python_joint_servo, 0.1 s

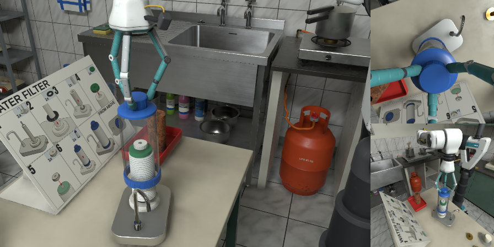R joints 99 11 -89 78 -82 94 -151, 511 93 312, 1 0 -100, 79 62 1, 40, tips 0 -24 198, 25 15 199, -23 14 199. Torso joints 483. Camera 229 685 618, 25 -83 -49, -96 -29 0
arm.servo_j([1.732, 0.196, -1.560, 1.364, -1.435, 1.640, -2.632])
arm.gripper.move(0.040)
arm.move_thumb(0.000, -0.024, 0.198)
arm.move_index(0.025, 0.015, 0.199)
arm.move_middle(-0.023, 0.014, 0.199)
torso.move(0.483)

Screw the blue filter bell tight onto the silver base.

arm.servo_j([1.695, 0.198, -1.579, 1.379, -1.465, 1.603, -2.623])
arm.gripper.move(0.025)
arm.move_thumb(0.000, 0.005, 0.189)
arm.move_index(-0.018, -0.009, 0.178)
arm.move_middle(0.021, -0.010, 0.177)
